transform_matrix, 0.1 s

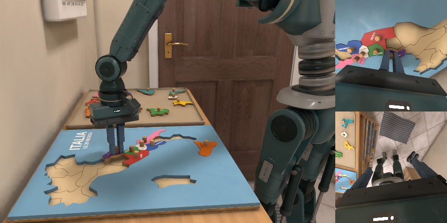R 332 -120 386, 0 0 -100, 0 -100 0, 110. L 123 662 37, 0 0 -100, 15 99 0, 10. Base. Camera -531 973 375, 77 -55 -32, -59 -81 0
right matrix: 1.000 0.000 0.000 0.332 0.000 -1.000 0.000 -0.120 0.000 0.000 -1.000 0.386; gripper: 0.110
left matrix: -0.989 0.151 0.001 0.123 0.151 0.989 -0.001 0.662 -0.002 -0.001 -1.000 0.037; gripper: 0.010
base: 0.000 0.000 0.000

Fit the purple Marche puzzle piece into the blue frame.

left matrix: -0.988 0.151 0.002 0.123 0.151 0.988 -0.002 0.662 -0.002 -0.001 -1.000 0.035; gripper: 0.000
